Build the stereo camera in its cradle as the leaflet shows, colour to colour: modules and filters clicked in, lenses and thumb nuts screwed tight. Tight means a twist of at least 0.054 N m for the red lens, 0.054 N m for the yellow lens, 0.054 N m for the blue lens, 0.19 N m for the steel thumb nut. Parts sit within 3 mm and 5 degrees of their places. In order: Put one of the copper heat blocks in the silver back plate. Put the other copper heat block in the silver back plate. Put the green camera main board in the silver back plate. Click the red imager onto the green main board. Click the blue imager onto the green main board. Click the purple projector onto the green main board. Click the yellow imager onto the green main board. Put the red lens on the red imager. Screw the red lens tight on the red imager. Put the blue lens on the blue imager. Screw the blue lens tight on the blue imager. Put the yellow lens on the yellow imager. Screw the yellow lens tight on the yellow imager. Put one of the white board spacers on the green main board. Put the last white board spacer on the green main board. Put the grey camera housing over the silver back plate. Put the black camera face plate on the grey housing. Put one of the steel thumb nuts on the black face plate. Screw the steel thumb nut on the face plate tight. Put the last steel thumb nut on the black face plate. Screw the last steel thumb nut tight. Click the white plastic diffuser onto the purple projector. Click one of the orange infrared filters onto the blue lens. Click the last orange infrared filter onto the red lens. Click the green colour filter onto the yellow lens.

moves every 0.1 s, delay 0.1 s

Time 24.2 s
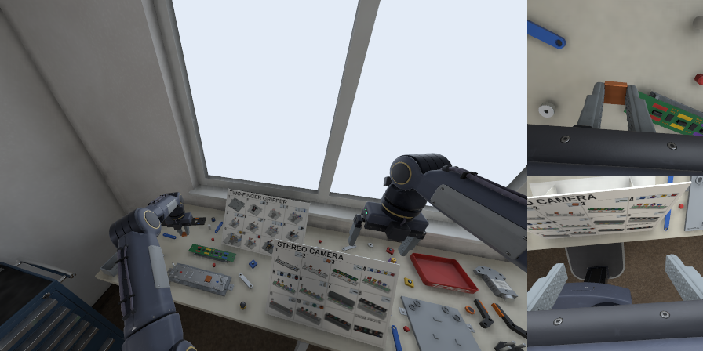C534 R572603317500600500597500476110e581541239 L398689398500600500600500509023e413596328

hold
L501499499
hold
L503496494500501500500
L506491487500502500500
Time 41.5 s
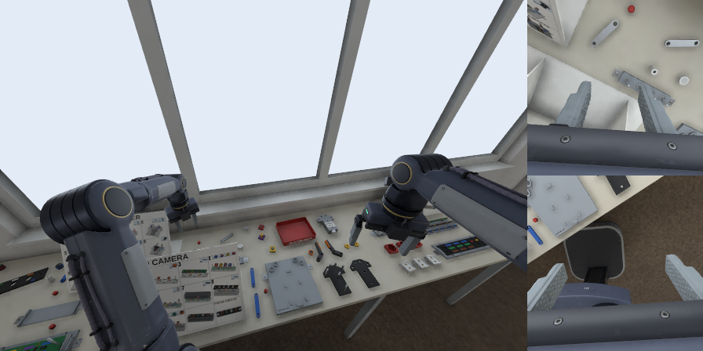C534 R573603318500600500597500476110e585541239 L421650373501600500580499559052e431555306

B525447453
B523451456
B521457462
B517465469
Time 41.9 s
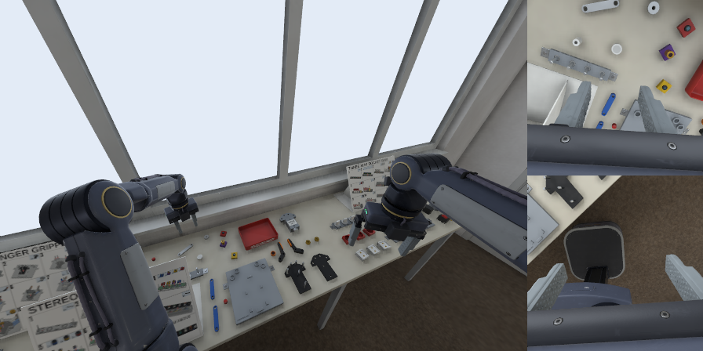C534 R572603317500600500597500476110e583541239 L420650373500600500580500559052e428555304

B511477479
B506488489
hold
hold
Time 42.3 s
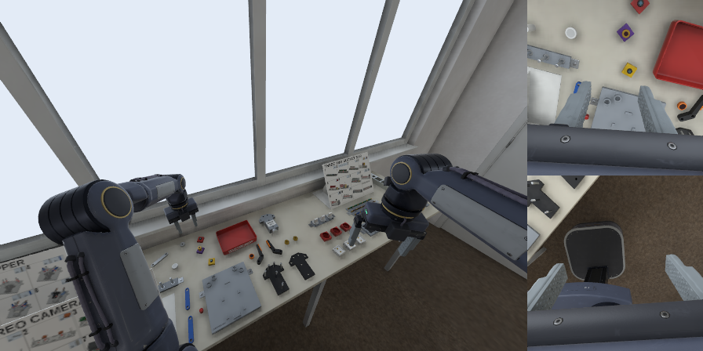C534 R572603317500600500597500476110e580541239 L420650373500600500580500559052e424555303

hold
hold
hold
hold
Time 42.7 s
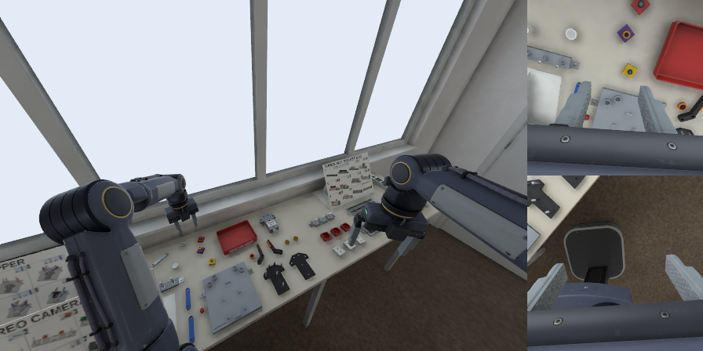C534 R572603318500600500597500476110e581541240 L420650373500600500580500559052e425555303

hold
L497505502500503500500
L494513507500508500500
L490524512500513500500
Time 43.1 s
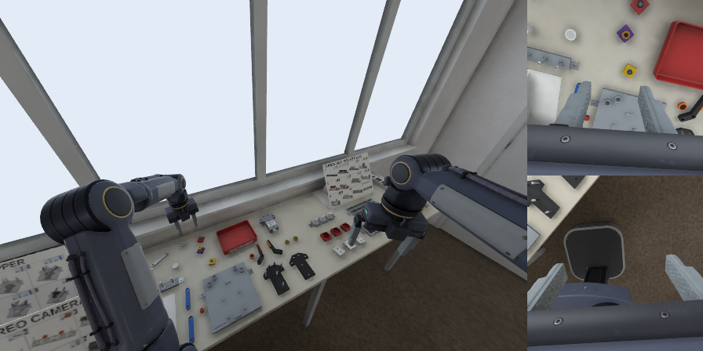C534 R572603318500600500597500476110e581541240 L419652374500600500582500557052e424557306

L488533517500518500500
L488538522500524500500
L490539525501527500500
L492540526501526500500
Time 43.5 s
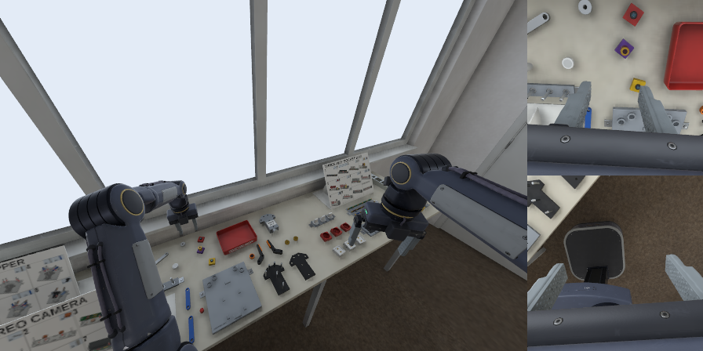C534 R572603318500600500597500476110e581541240 L415666383501600499596499529052e420570317

L494538524501522500500
L496534520501516501500
L497530516501511501500
L498522510500506500500
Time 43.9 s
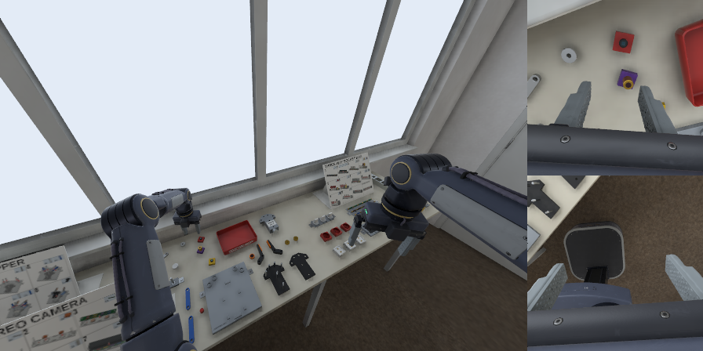C534 R572603317500600500597500476110e581541239 L412683393500600500600500499052e419586327

L498514505500503500500
L499506502
hold
L501499499
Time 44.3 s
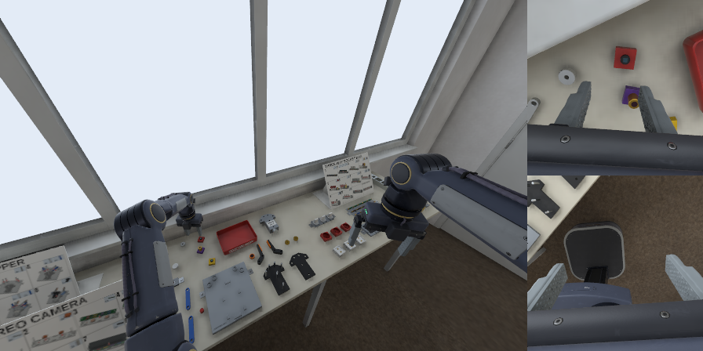C534 R572603317500600500597500476110e581541239 L411689396501600500600499495052e419590329

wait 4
L501498499
hold
L501499499
hold
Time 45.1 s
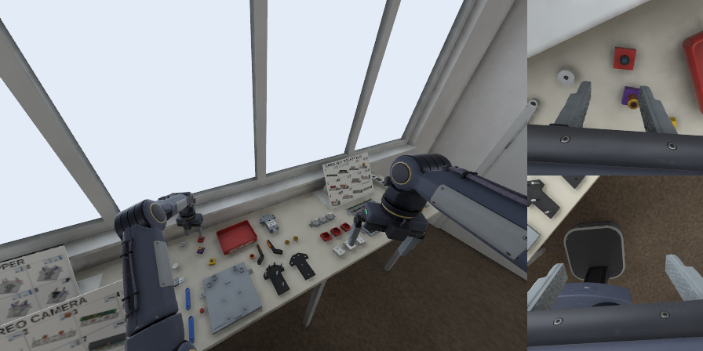C534 R572603317500600500597500476110e581541239 L412689396500600500600499495052e419590329

hold
L502506501503500500488
L504513504507501500500
L505518506509501499500
L505520507509501499500
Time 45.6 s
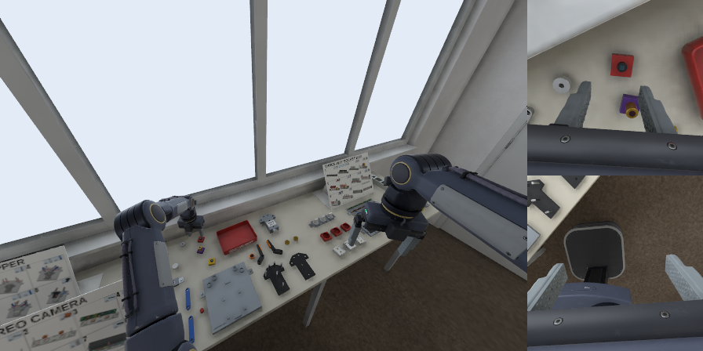C534 R572603317500600500597500476110e581541239 L413694398501600508600499494050e418590329

L505522507509500500500
L505522506508500500500
L504519503506501500500
L502515501
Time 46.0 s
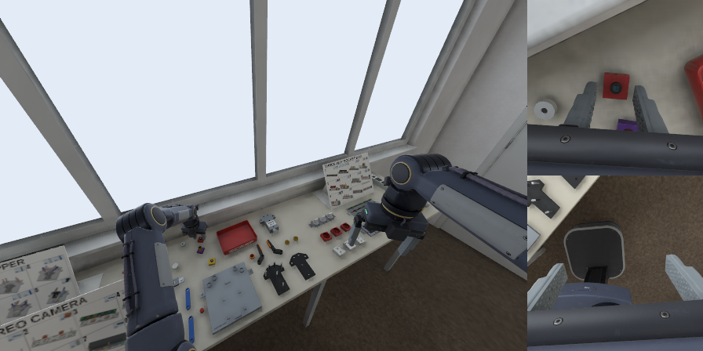C534 R572603317500600500597500476110e581541239 L415704400502598519600499493040e417595330

L500507500501500500500
hold
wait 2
L501499499500500500460
hold
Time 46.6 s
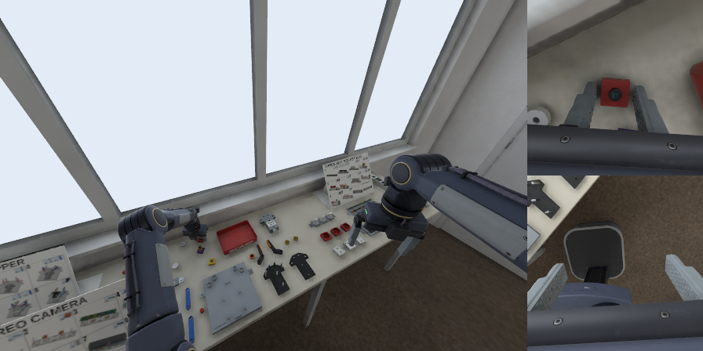C534 R572603317500600500597500476110e581541239 L415706401502598520600499493040e417596330

hold
hold
hold
hold
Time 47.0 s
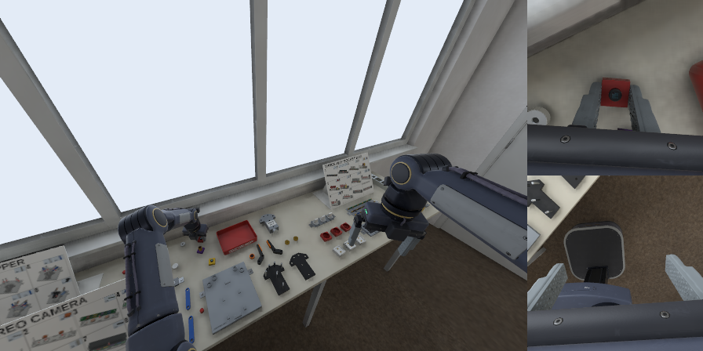C534 R572603317500600500597500476110e581541239 L415706401502598519600499493029e417596330

L500495498499500500500
L500489496497500500500
L500481493495500500500
L500475491493500501500
L500473490491500501500
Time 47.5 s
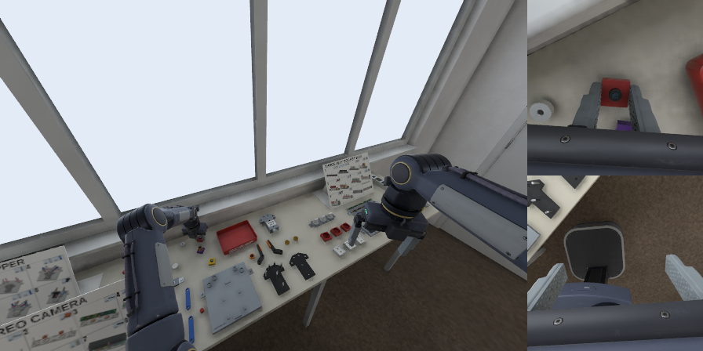C534 R572603317500600500597500476110e581541239 L415700399502599514600499493029e418592329

L500473491491500501500
L500478492492500500500
L501483494495500500500
L501490495497500500500
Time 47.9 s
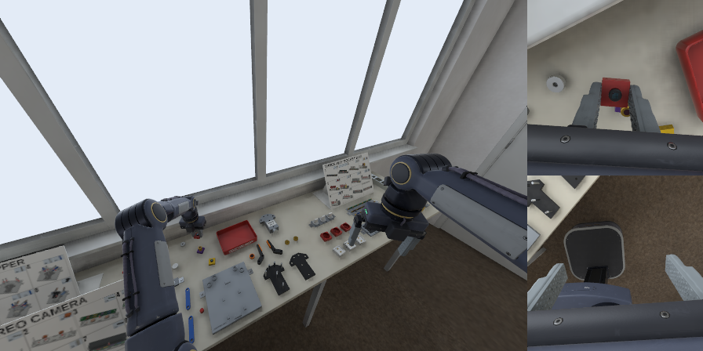C534 R572603317500600500597500476110e581541239 L415690396501600502600499493029e420588329

L500496497
L500498499
hold
hold
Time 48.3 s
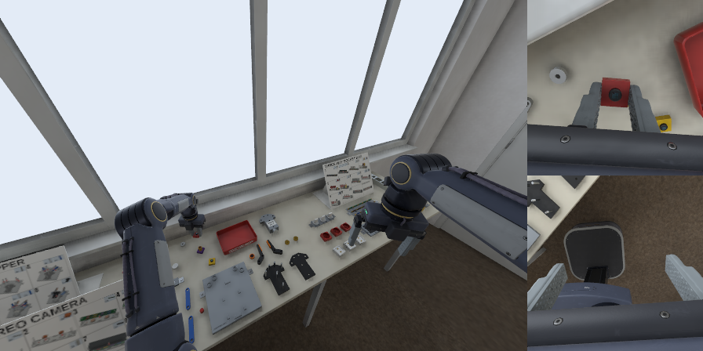C534 R572603317500600500597500476110e581541239 L415689395501600500600499493029e420588329

L496488497
L491476496500501501500
L485462493
L481453491500502500500e491478482
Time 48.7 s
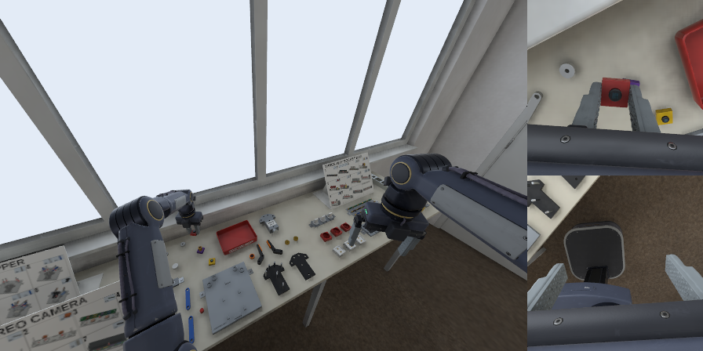C534 R572603317500600500597500476110e581541239 L411679394500600500600500493029e419582325

L478448490500503500500e490478480
L477449489500504500500
L478453490500504500500
L482461491500504500500
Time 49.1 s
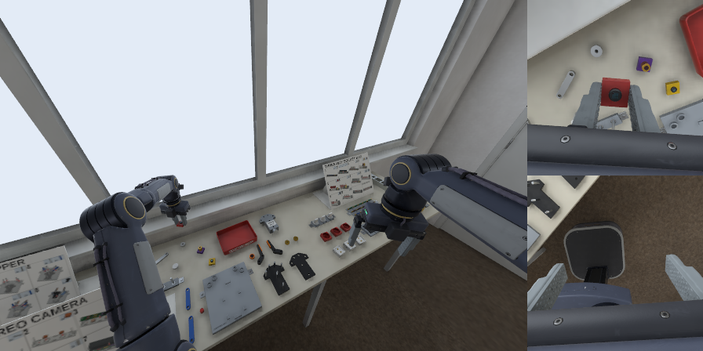C534 R572603317500600500597500476110e581541240 L401658390500600501599500487029e416573317

L485470493
L490481495499502500500
L495490497
L499496498500500500500
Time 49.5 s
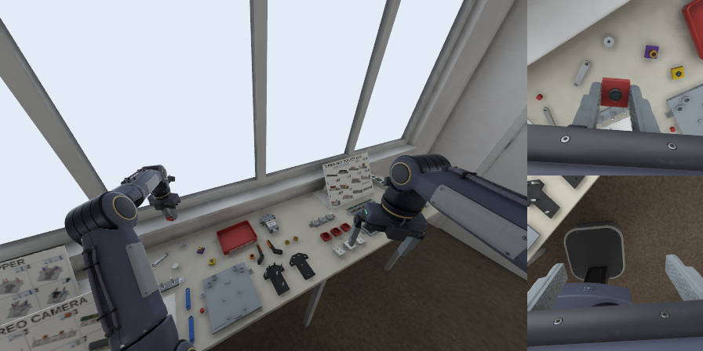C534 R572603318500600500597500476110e581541240 L396649388500600500599500484029e415571314

hold
hold
B500501501
B495506509
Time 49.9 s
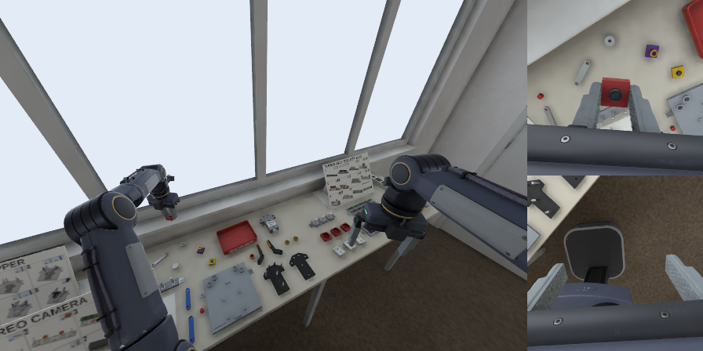C534 R572603318500600500597500476110e581541240 L396649388500600500599500484029e414571314

B487516524
B477528540
B470536553
B465542562
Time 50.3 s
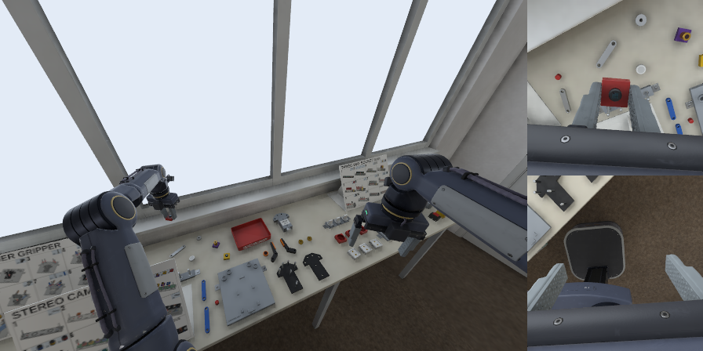C534 R572603317500600500597500476110e581541239 L396649387500600500599500484029e414570313

B463544566
B464542564
B468538558
B476530544
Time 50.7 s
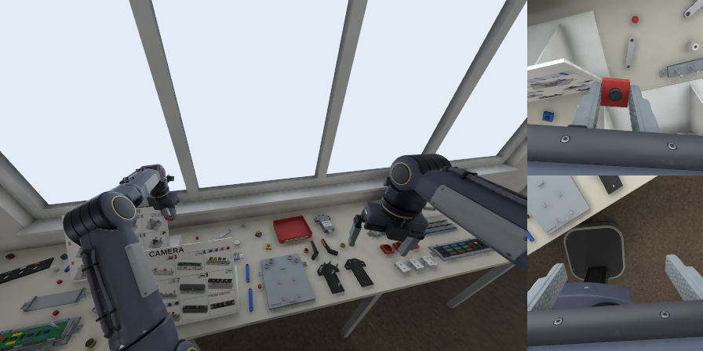C534 R573603317500600500597500476110e582541240 L397649388501600500599499484029e416571314

B484520529
B493509514
B497509512
B494519523
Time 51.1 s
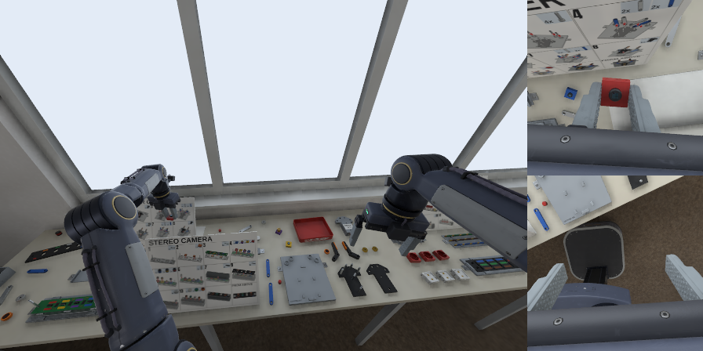C534 R573604318500600500597500476110e580541240 L397648388500600500599500484029e414570314

B489532539
B485544553
B482551561
B480554566
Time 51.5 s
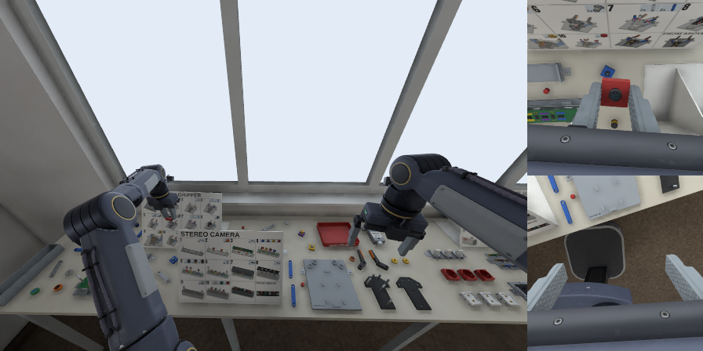C534 R572603317500600500597500476110e580541239 L396649387500600500599500484029e414570313

B482551563
B484546557
B487537546
B492524530
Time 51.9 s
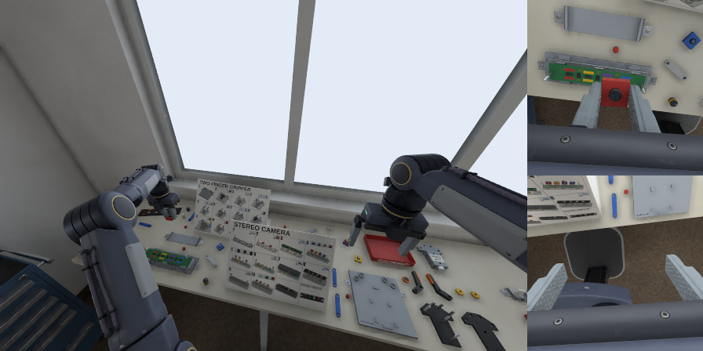C534 R573603317500600500597499476110e583541239 L397649388501600500599499484029e416570313

B496511514
hold
hold
hold
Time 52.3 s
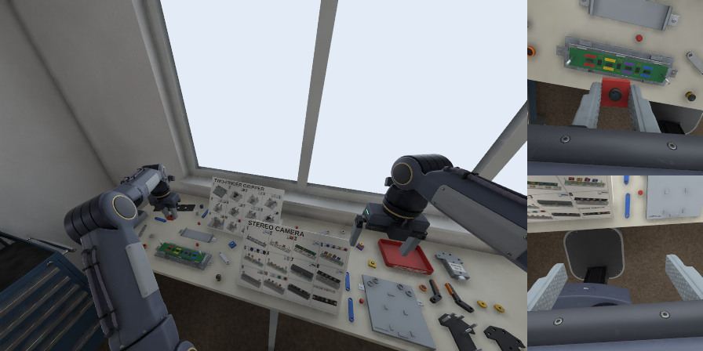C534 R573604318500600500597500476110e581541240 L397648388500600500599500484029e414570314

hold
hold
hold
hold
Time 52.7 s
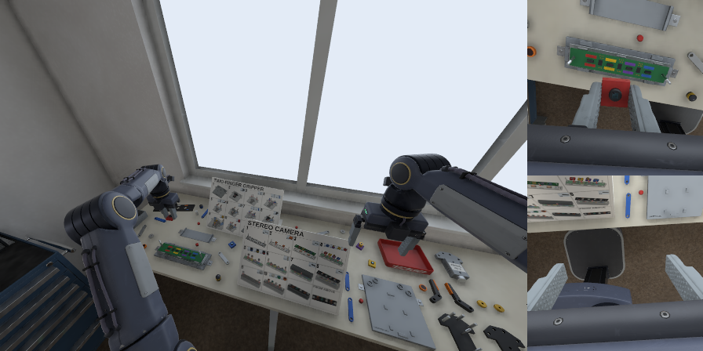C534 R572603318500600500597500476110e581541240 L396649388500600500599500484029e415571314

L496506498
L491516496500501500500
L486529495500503500500
L483538495500504500500
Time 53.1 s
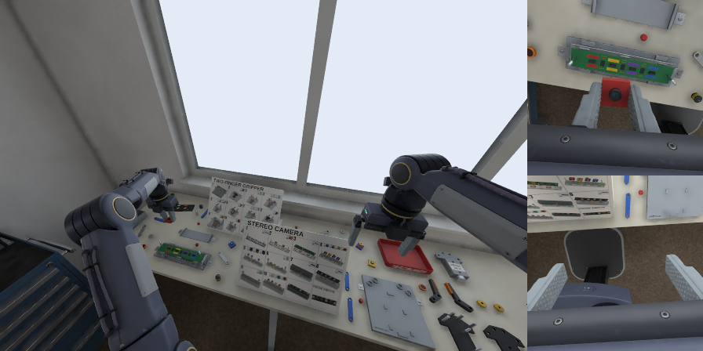C534 R572603318500600500597500476110e581541240 L392656387500600500598500482029e412574315

L481542495500504500500
L480542494501505500500
L482538493501505501500
L487531493501504501500
